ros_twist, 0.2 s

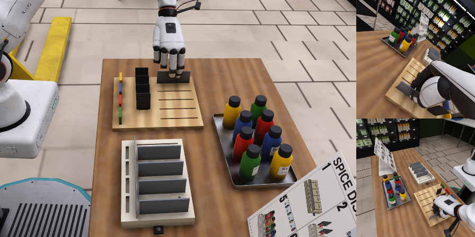R 574 279 902, 0 -5 -100, 13 -99 5, 0, tips 21 57 176, 33 76 178, 8 76 178, -14 57 87, -30 57 78. Base. Camera 534 -839 1644, 5 76 -65, 100 -1 6

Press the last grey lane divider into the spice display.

twist: {linear: {x: 0.000, y: 0.000, z: 0.000}, angular: {x: 0.00, y: 0.00, z: 0.00}}
gripper: {position: 0.000}
thumb: {thumb_x: 0.000, thumb_y: 0.000, thumb_z: 0.000}
index: {index_x: 0.000, index_y: 0.000, index_z: 0.000}
middle: {middle_x: 0.000, middle_y: 0.000, middle_z: 0.000}
ring: {ring_x: 0.000, ring_y: 0.003, ring_z: -0.007}
little: {little_x: -0.001, little_y: 0.003, little_z: -0.008}
cmd_vel: {linear: {x: 0.000, y: 0.000}, angular: {z: 0.00}}
